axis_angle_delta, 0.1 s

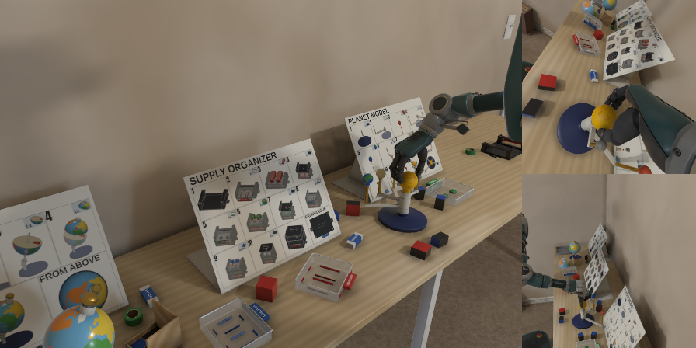R 341 -444 153, -1 0 -100, 61 79 0, 45, tips 14 17 124, 24 77 125, 6 77 125, -10 41 57, -21 41 52. Base. Camera 66 714 709, 52 -73 -44, -82 -57 -2

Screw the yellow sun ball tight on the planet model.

position: -0.1 0.2 -0.2; rotation: -0.01 -0.02 -1.00 23.4; gripper: 3.0; thumb: 0.4 2.1 -0.4; index: -0.1 -1.0 -0.1; middle: 0.0 -0.9 -0.2; ring: 0.0 0.0 0.0; little: 0.0 0.1 -0.2
base: 0.0 0.0 0.0
